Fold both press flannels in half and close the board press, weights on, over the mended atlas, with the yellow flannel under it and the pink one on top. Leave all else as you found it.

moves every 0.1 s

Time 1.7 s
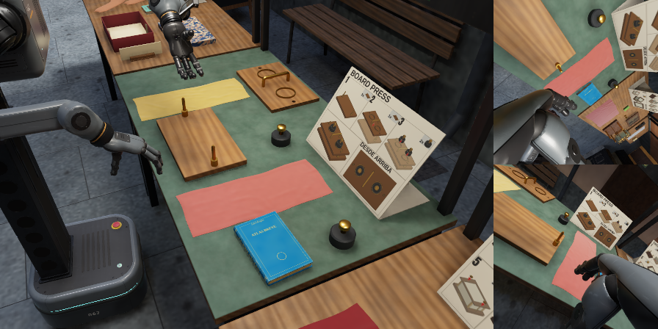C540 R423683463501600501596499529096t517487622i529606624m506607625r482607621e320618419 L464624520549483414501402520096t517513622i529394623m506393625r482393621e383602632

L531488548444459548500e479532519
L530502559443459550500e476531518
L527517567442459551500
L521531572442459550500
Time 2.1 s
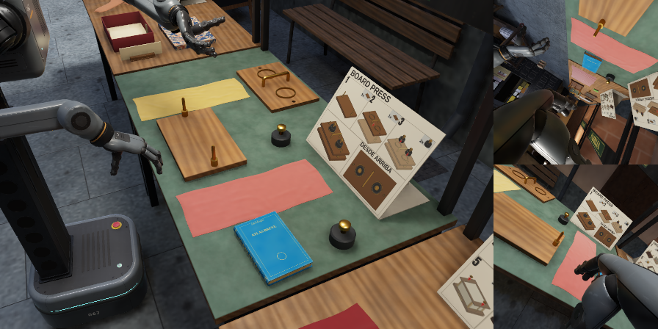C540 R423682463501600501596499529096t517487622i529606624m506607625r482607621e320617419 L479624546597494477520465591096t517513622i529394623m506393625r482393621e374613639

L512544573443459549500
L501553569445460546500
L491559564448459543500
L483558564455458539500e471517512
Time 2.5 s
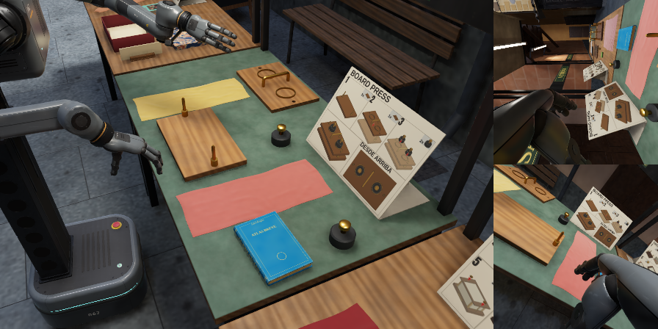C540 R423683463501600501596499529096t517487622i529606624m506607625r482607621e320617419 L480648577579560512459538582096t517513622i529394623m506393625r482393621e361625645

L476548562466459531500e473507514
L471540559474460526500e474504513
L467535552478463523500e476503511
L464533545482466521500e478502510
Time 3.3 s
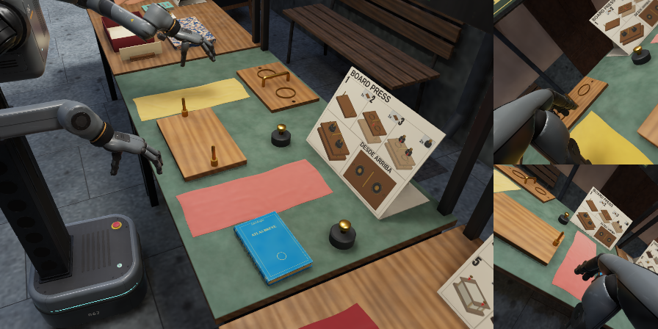C540 R423683463501600501596499529096t517487622i529606624m506607625r482607621e320618419 L451679616512599504403512479096t517513622i529394623m506393625r482393621e342627654

L476512515496484509500e492499503
L483508511497488507500
L490505506499493504500
L495502502500497502500
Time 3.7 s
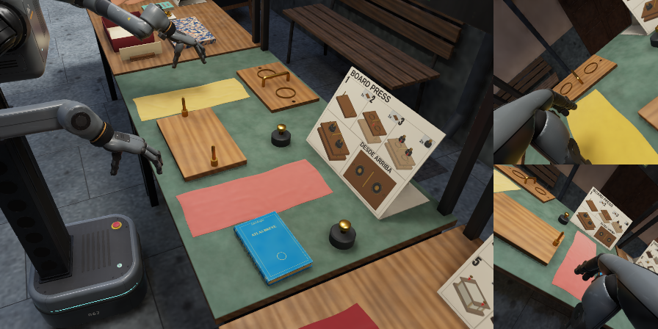C540 R423683463501600501596499529096t517487622i529606624m506607625r482607621e320618419 L443683621502600500408502461096t517513622i529394623m506393625r482393621e339627655

hold
hold
L500502500m500501500r500501500
L500505500t500498501i500502501m500503500r500503500
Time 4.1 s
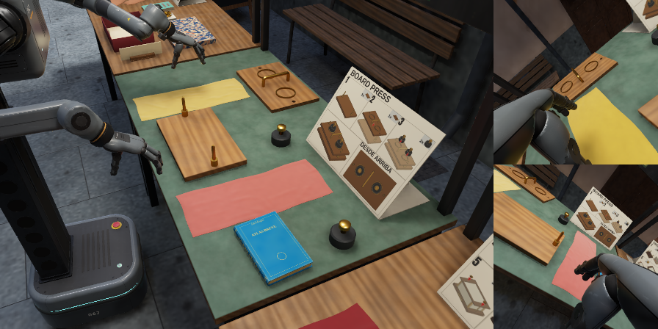C540 R423683463501600501596499529096t517487622i529606624m506607625r482607621e320618419 L442684621501600501408501461096t517513622i529394623m506393625r482394621e339627655

L500510500t500495501i500503501m500502500
L500514500t500498501i500502501m500502500
L500520500t500496501i500503501r500503500
L500524500t500490503i500507502m500503501r501506500
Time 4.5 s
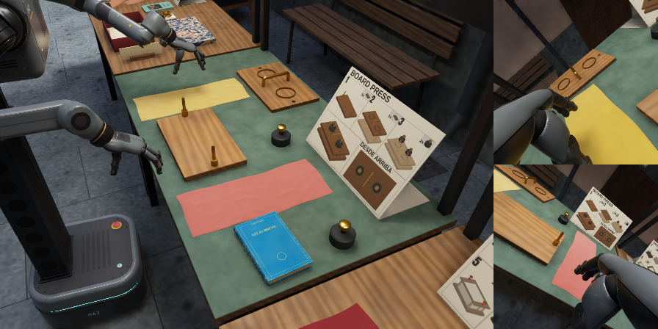C540 R423683463501600501596499529096t517487622i529606624m506607625r482607621e320618419 L442691621501600501408501461096t517509623i529398625m506396625r482397621e339630653

L499528500t500498501i500501500m500502500r500502500
L499530500500501500500t500497500i500503499m500507500r500505500
L499531500t500501499m500509500r500505500e500510494
L499530500t500496500i500503499m500506500r501507500e501509493
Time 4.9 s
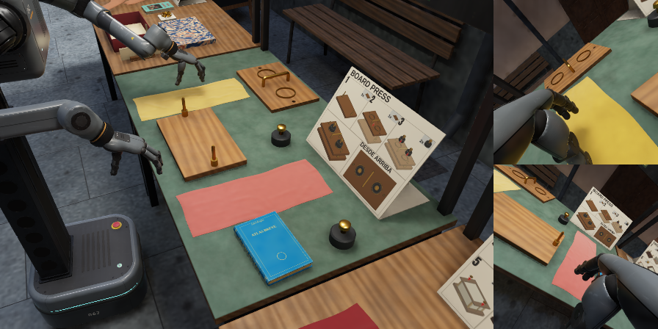C540 R423683463501600501596499529096t517487622i529606624m506607625r482607621e320618419 L442704621500600501408501462085t517505624i528403625m506404625r483404621e339635650

L499529500t500492500i500503500m500505500e501511492
L500527500i500505500m500505500r500505500e501511492
L500522499t500505499r500505500
L500516500t500512498i500504500m500505500r500505500
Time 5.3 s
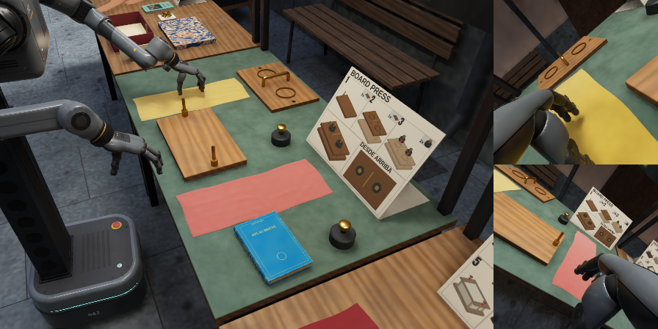C540 R423683463501600501596499529096t517487622i529606624m506607625r482607621e320618419 L442713621501600501408501462074t517499624i528408625m506409625r483409621e339639647

L500511500i500504500m500504500
L500507500t500494500i500502500m500501499
Lt500479502i499508500m500503499
Lt500496500i500502500m500501500
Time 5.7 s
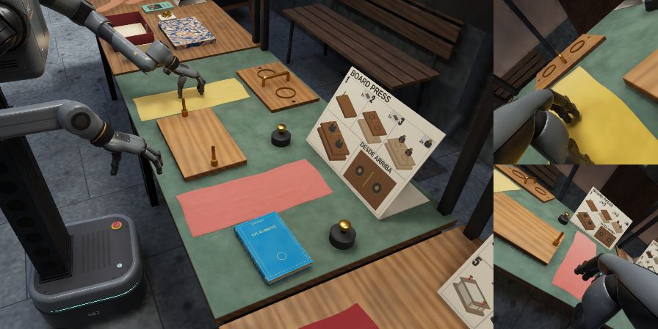C540 R423683463501600501596499529096t517487622i529606624m506607625r482607621e320618419 L442717621501600501408501462066t517495625i527414625m506413624r484412621e339641646

L500500500t500498499
hold
hold
Lt500497500
L501501501t500492500i500505500m500502500
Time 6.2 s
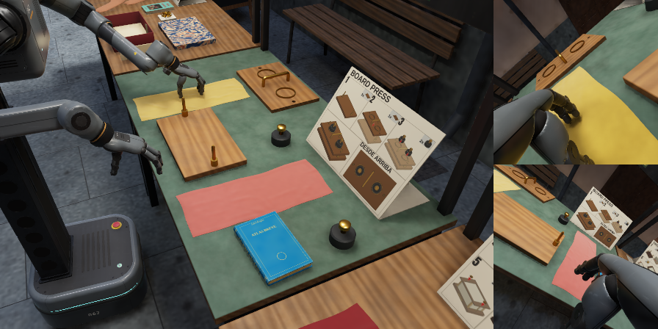C540 R423683463501600501596499529096t517487622i529606624m506607625r482607621e320618419 L442717621501600501408501462068t517497624i527413625m506413625r484412621e339641646

L502503502t499500500i500499500m500499500
L502504502499499500500t500498500i500501500m500501500
L501503501t500501500i500497500m500499500
L500502501
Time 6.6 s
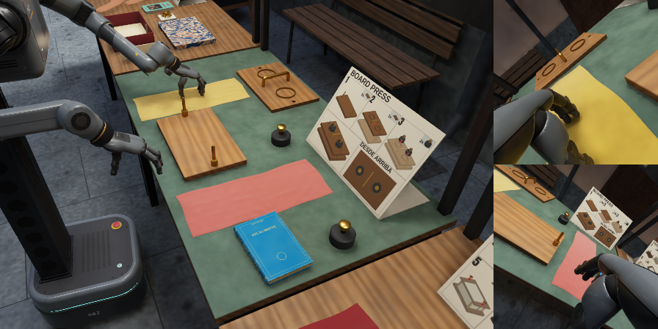C540 R423683463501600501596499529096t517487622i529606624m506607625r482607621e320618419 L443718622501600500408501461064t517494624i527414625m506413625r484412621e340641645

L499502501i500499500
L499502500
L500502500
L500502500
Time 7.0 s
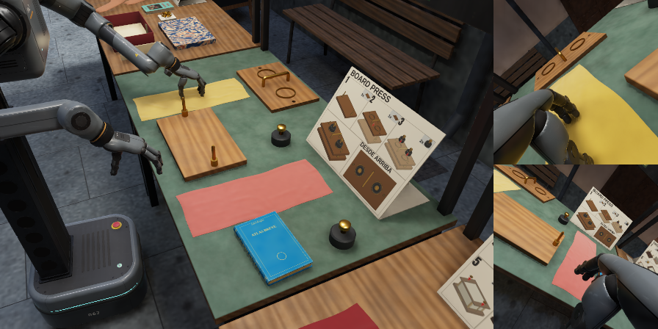C540 R423683463501600501596499529096t517487622i529606623m506607625r482607621e320618419 L443719622501600500408501461064t517494624i527413625m506413625r484412621e340642645

L500502500
L500503500
L500503500
L500503500
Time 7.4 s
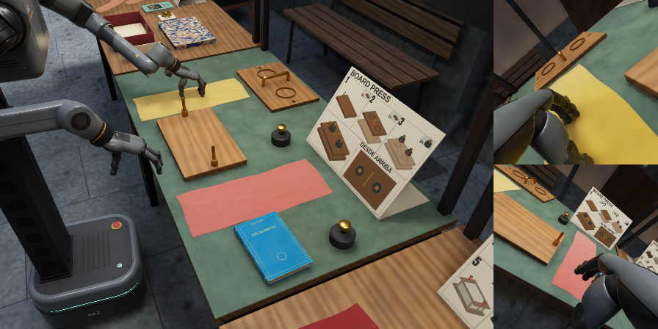C540 R423683463501600501596499529096t517487622i529606624m506607625r482607621e320618419 L443720622501600500408501461064t517494624i527413625m506413624r484412621e340642644

L500500500
hold
hold
hold
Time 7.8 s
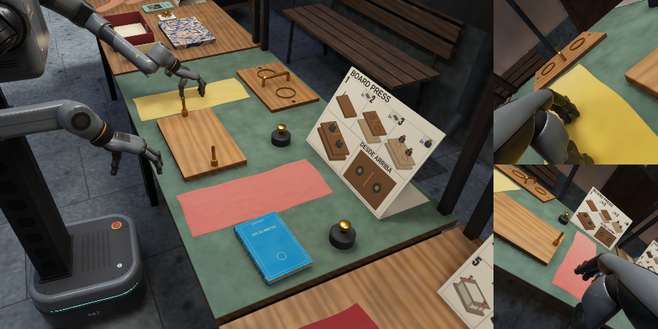C540 R423683463501600501596499529096t517487622i529606624m506607625r482607621e320618419 L443720622501600500408501461064t517494624i527413625m506413624r484412621e340642645

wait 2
L500501500
L500502500m500499501
L500503500
hold
Lm500498500
L499504500
Lm500501500r500504500
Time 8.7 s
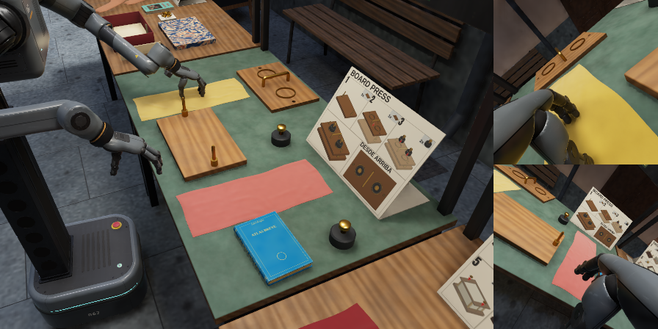C540 R423683463501600501596499529096t517487622i529606624m506607625r482607621e320618419 L443720622501600500408501461064t517494624i527413625m506413624r484412621e340642644

Lt500491500i500505500m500503500r501507500
L500504500t501481499i499510500m500506500
Lt501475497i499513499m500508499
L499504500t502470495i499517498m500511499r500504500
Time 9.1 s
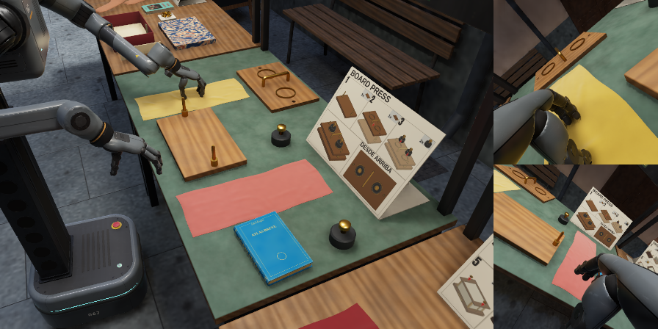C540 R423683463501600501596499529096t517487622i529606624m506607625r482607621e320618419 L443720622501600500408501461047t517482623i527419625m506418624r484419621e340642644

Lt502480496i499515498m500511499r501507500
Lt501492498i499511499m500507500
Lt499509502i500502500m500500501r500501500
Lt498520504i501494501m500494501r500496500
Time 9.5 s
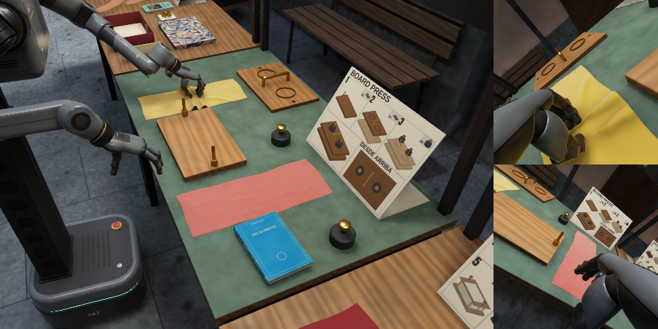C540 R423683463501600501596499529096t517487622i529606624m506607625r482607621e320618419 L443720622502600500408502461021t518465620i526428624m506427624r485425621e340642644

Lt499522504i501492501m500492501r500495500
Lt499519502i501492501m500493501
Lt499518501i501494500r500498500
Lt500517501i500496500
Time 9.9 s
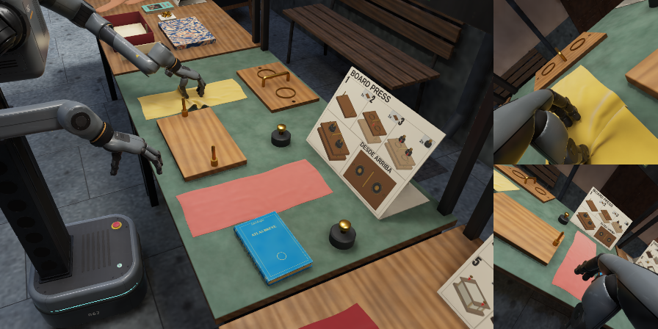C540 R423683463501600501596499529096t517487622i529606624m506607625r482607621e320618419 L443720622501600500408501461044t516480623i527420625m506421624r484420621e340642644

Lt501515500
Lt501514500
Lt501513500i500501500
Lt500503500m500499500r500503500
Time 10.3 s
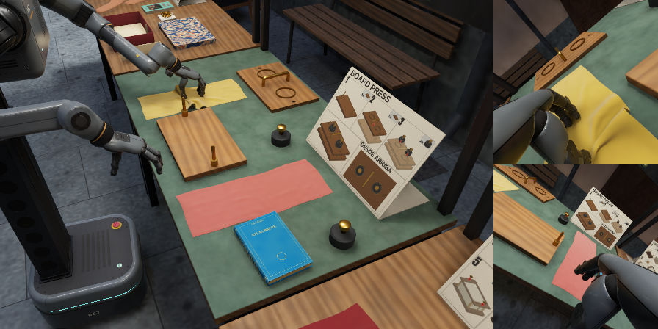C540 R423683463501600501596499529096t517487622i529606624m506607625r482607621e320618419 L443720622501600500408501461052t516487623i527418625m506420625r484420621e340642644

Lt501492500i500503500m500502500r500505500
Lt501483498i499508499m500505499
Lt502475496i499513499m500508499
L499504500t503469492i499517497m500511498r500503500
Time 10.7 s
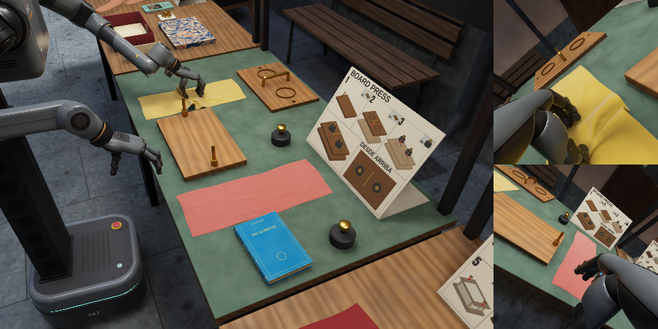C540 R423683463501600501596499529096t517487622i529606624m506607625r482607621e320618419 L443720622501600500408501461034t517473622i526422625m506424624r485424621e340642644

Lt502481495m500509499r500505500
Lt499516504i500501500m500499501r500502500
L500500500500500500500
Li501492502m500495502
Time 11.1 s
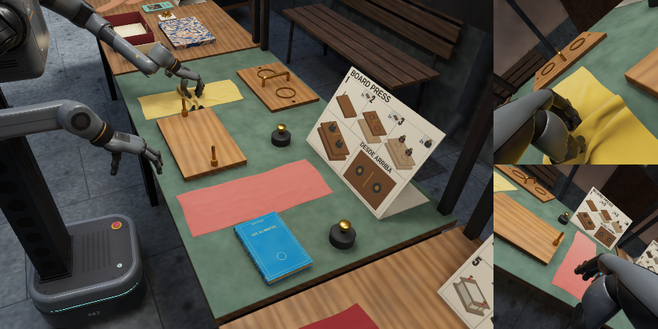C540 R423683463501600501596499529096t517487622i529606624m506607625r482607621e320618419 L443720622501600500408501461025t517471622i526430624m506429624r485427621e340642644

Lt499510501m500496501r500499500
L500501500t500506500i500499500m500498500
Lt500505500
Lt500504500
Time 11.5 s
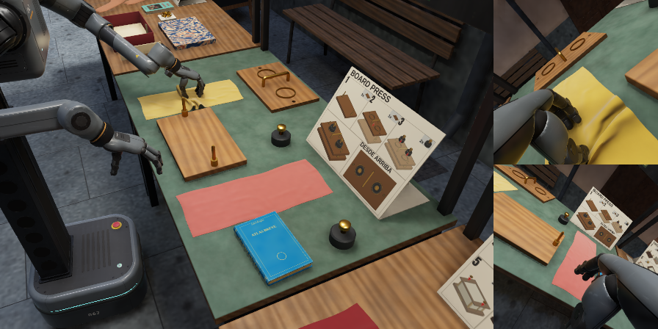C540 R423683463501600501596499529096t517487622i529606624m506607625r482607621e320618419 L443720622501600500408501461037t517480623i526426624m506426624r485426621e340642644

Li500500501m500499501
Lt500500501r500503500
L500500500t500495500i500502500m500501500r500505500
L500499500t501488498i500505498m500503499
L500497501i500505499r500504500
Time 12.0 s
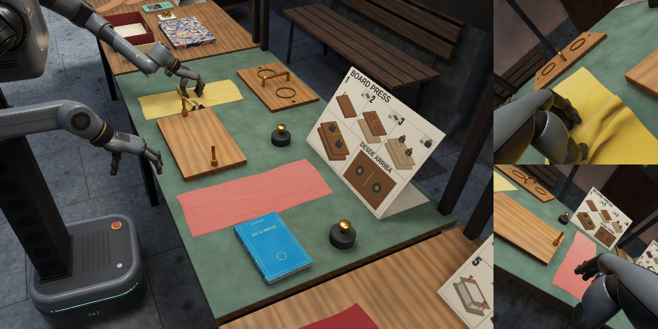C540 R423683463501600501596499529096t517487622i529606624m506607625r482607621e320618419 L443719622501600500408501461028t517473623i526430624m506428624r485431621e340642644

L500495501t501494499r500502500
L500493500t500502500i500500501r500499500
L500491499t499510502i501494501m500496501r499493500
L500490500t499513502i501492501m500494501r499491500
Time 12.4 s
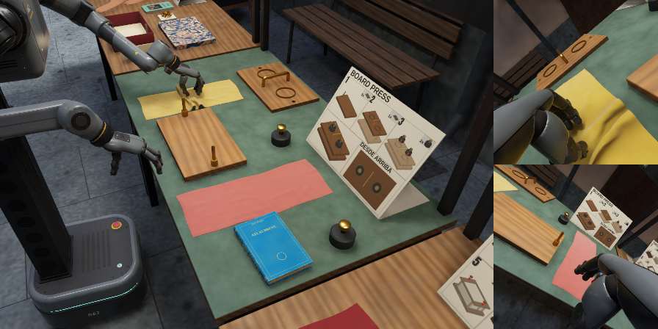C540 R423683463501600501596499529096t517487622i529606624m506607625r482607621e320618419 L443716622501600500408501461032t517476623i526428625m506427624r485428621e339641645

L499491500t499509501i500495500m500496501r499494500
L499492499t500509500i501493500m500493500r499492500
L498493499t500503500i500498500m500499500r500498500
L498493498t500507500i501494500m500494500r499494500
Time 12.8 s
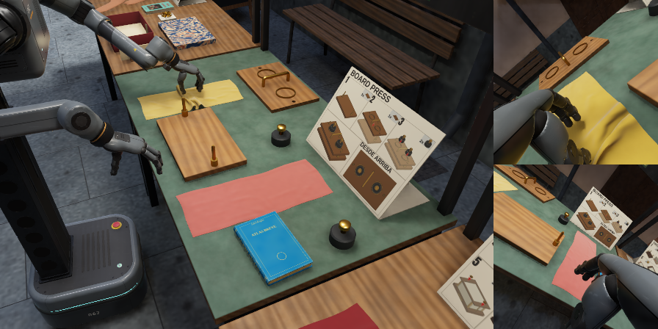C540 R423683463501600501596499529096t517487622i529606624m506607625r482607621e320618419 L442713621501600500408501461047t517485624i526421625m506421625r485421621e339640647

L498496499t500502500i500498500m500498500r500499500
L499498499t500507500i501493500m500493500r499493500
L500499500t500511500i501489500m500489500r499489500
L500499500t500514500i501486500m500486500r499486500
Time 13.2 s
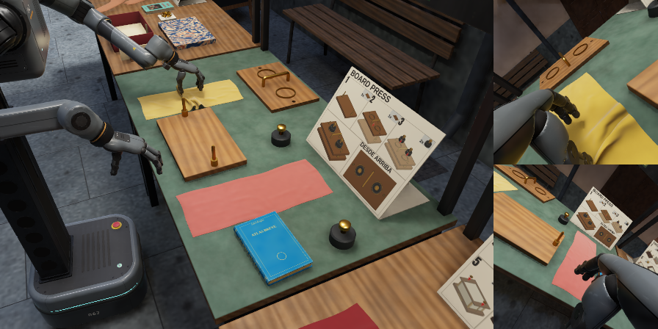C540 R423683463501600501596499529096t517487622i529606624m506607625r482607621e320618419 L442712621501600500408501461066t516494624i527412625m506412625r484412621e338640647

hold
hold
hold
L501500500
L504500501
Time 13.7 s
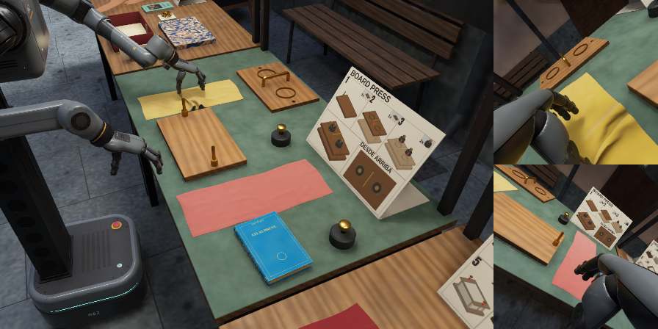C540 R423683463501600501596499529096t517487622i529606624m506607625r482607621e320618419 L442712621501600500408501461081t516502624i528405625m506404625r483405621e338640647

L507500502
L510500504
L514501506
L518501506
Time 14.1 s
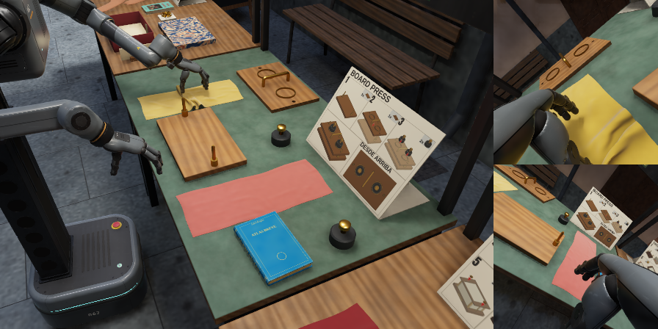C540 R423683463501600501596499529096t517487622i529606624m506607625r482607621e320618419 L446712623501600500408501461081t516502624i528405625m506404625r483405621e342640646

L520501507
L521501509
L521504509e519497494
L520505508501500500500e519497492
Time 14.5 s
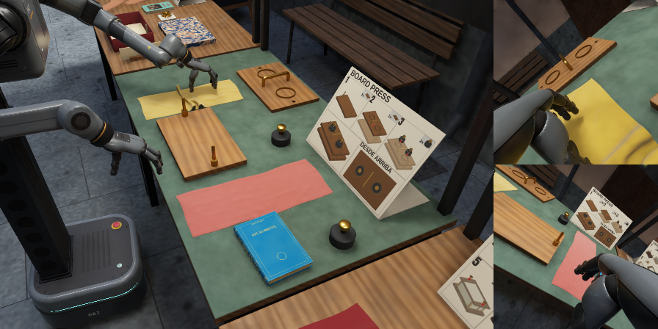C540 R423683463501600501596499529096t517487622i529606624m506607625r482607621e320618419 L455713626501600500408501461081t516502624i528405625m506404625r483404621e349639643

L519507508
L516509507
L512509505
L509507504
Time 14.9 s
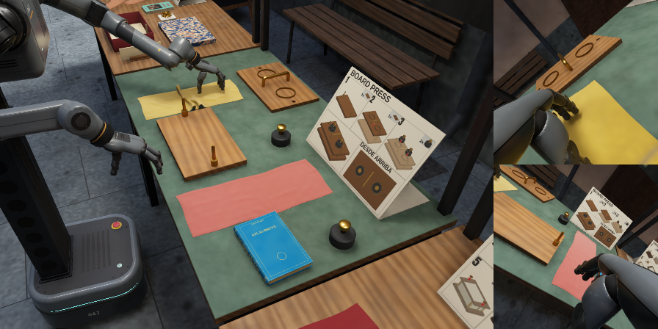C540 R423683463501600501596499529096t517487622i529606624m506607625r482607621e320618419 L462717629501600501408501461081t516502624i528405625m506404625r483404621e355640639

L506506503
L504503502
hold
hold
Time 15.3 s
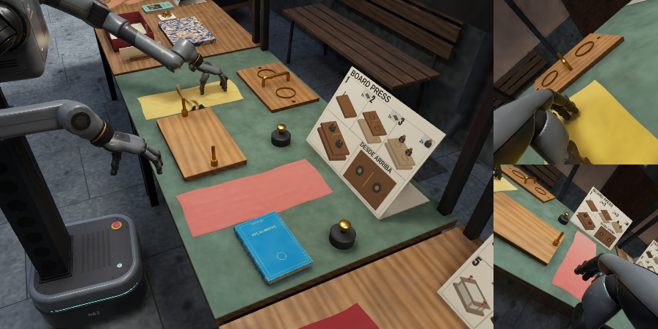C540 R423683463501600501596499529096t517487622i529606624m506607625r482607621e320618419 L464718630501600501408501461081t516502624i528405625m506404625r483404621e357640637

hold
L500501500
L500502500
L499502500
L499502500
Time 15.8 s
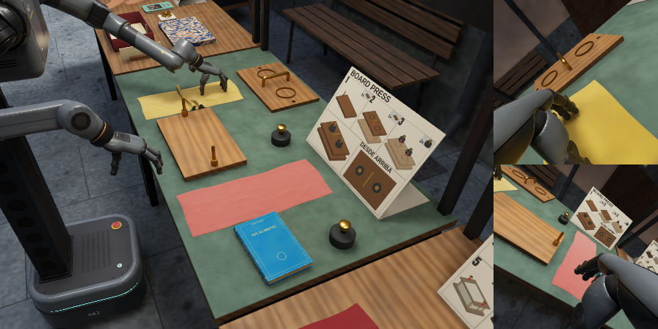C540 R423683463501600501596499529096t517487622i529606624m506607625r482607621e320618419 L464719630501600501408501461081t516502624i528405625m506404625r483404621e357640637

L500502500
L500502500
L500502500
L500502500
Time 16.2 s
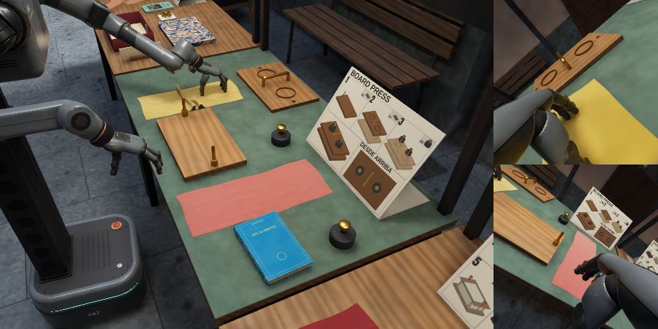C540 R423683463501600501596499529096t517487622i529606624m506607625r482607621e320618419 L464720630501600501408501461081t516502624i528405625m506405625r483404621e357641636

L499503500
L499504500
L500500500
hold
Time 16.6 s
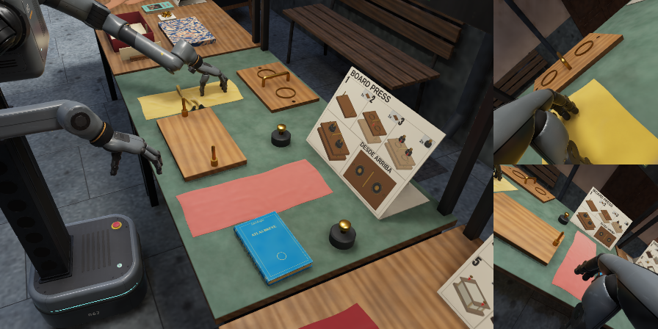C540 R423683463501600501596499529096t517487622i529606624m506607625r482607621e320618419 L464720630502600501408502461081t516502624i528405625m506404624r483404621e357641636

hold
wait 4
L500501500
L500502500
L501502500
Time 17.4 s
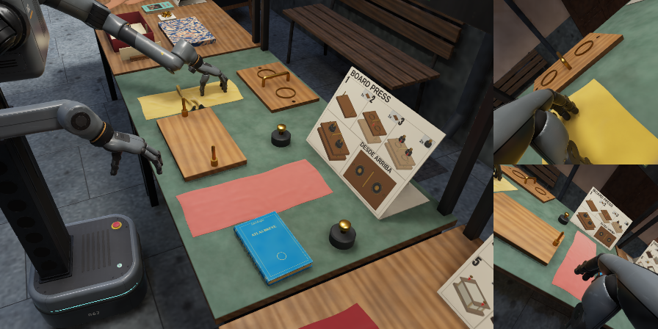C540 R423683463501600501596499529096t517487622i529606624m506607625r482607621e320618419 L464720630501600501408502461081t516502624i528405625m506405625r483404621e357641636

L503502501
L506502503
L509503504
L510503504m500496500
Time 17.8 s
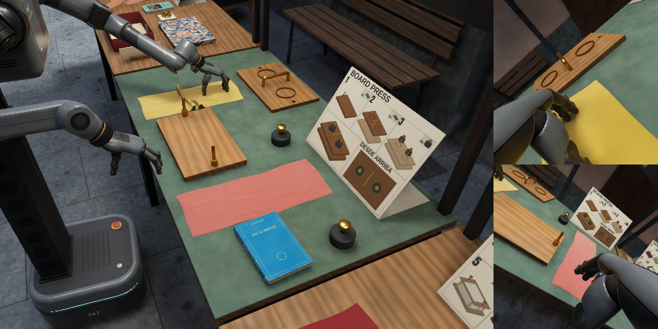C540 R423682463501600501596499529096t517487622i529606624m506607625r482607621e320618419 L467720631501600501408502461079t516502624i528405625m506410624r483404621e359641635

L510502504m500494500
L511502505m500492500
L511502505m500492501
L510503505m500492501
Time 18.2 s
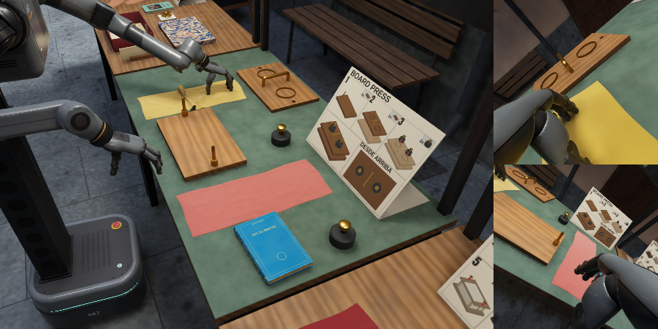C540 R423683463501600501596499529096t517487622i529606624m506607625r482607621e320618419 L471720633501600501408502461080t516502624i528405625m506408624r483404621e363640632

L510503505t501500500m500491501
L509503504m500491500
L508503504m500491500
L506503503m500491500
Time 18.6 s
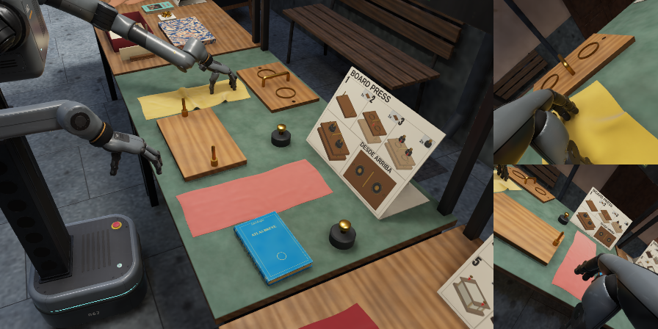C540 R423683463501600501596499529096t517487622i529606624m506607625r482607621e320618419 L474720634502600501408502461081t517502624i528405625m506405625r483404621e367639629

L504502503
L502502502m500492500
hold
hold
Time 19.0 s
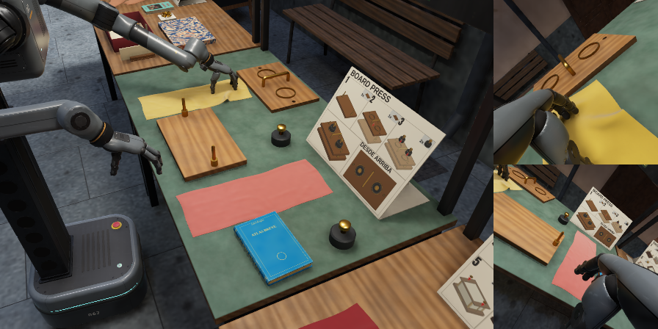C540 R423683463501600501596499529096t517487622i529606624m506607625r482607621e320618419 L475720635501600501408502461083t517502624i528404625m506402625r483404621e368639628

Lm500496500
Li500499500m500495500
Lt500495501i500501500m500499500r500504500
R503500502 Lt500491501i500504500m500502500
R505499503 L501501500t500490501i500505501m500503500
R510498506 L501500500499501501500
R515497509 L500498500t500496500i500501500r500502500
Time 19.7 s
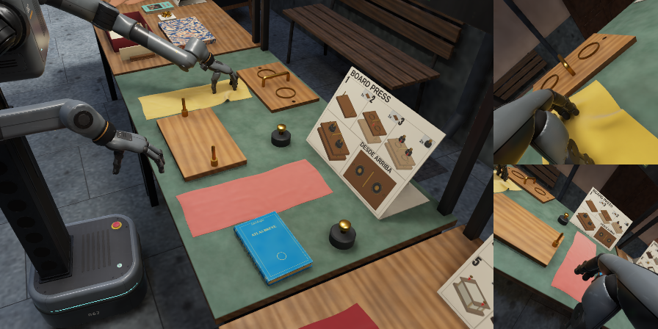C540 R425682465501600501596499529096t517487622i529606624m506607625r482607621e322619419 L475720634501600500408501461072t517494625i528408626m506403625r483408621e368639628

R522496513 L500495500t500500499
R526494518 L499493501t500509499i500496499r500496500
R530493523 L499492501500501500500
R490502493 L500503500500500500500
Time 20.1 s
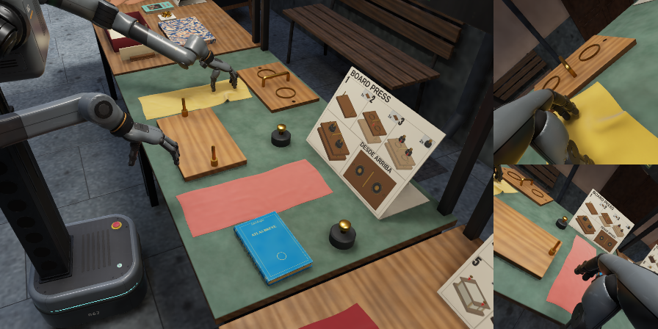C540 R436680472500600501596499529096t517487622i529606624m506607625r482607621e336625417 L475717635501600500407501462077t517499624i528406625m506404625r483406621e367638630

L501506499
L499501498
hold
L501501500
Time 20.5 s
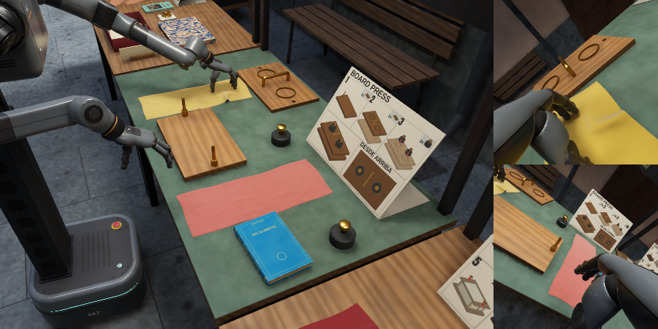C540 R429681467501600501596499529096t517487622i529606623m506607625r482607621e328622418 L475718634501600500408501462080t517501624i528405625m506404625r483405621e368638629

hold
R501500501
R501499502 L499498500
R504499503 L499497500
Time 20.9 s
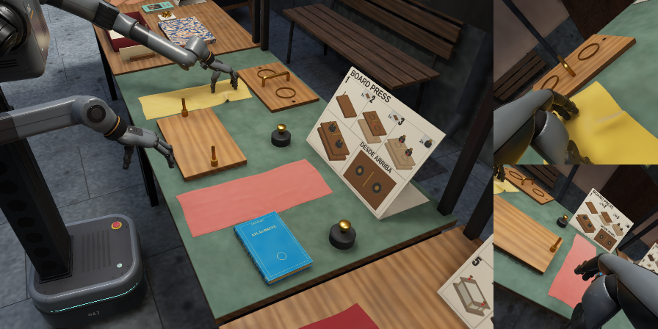C540 R431681468501600501596499529096t517487622i529606623m506607625r482607621e329622418 L475718634501600500408501462080t517501624i528405625m506404625r483405621e367638629

R511498507 L499496500
R518498511 L499496500500501500500
R523497516 L499494500
R525496521 L498492501500501500500
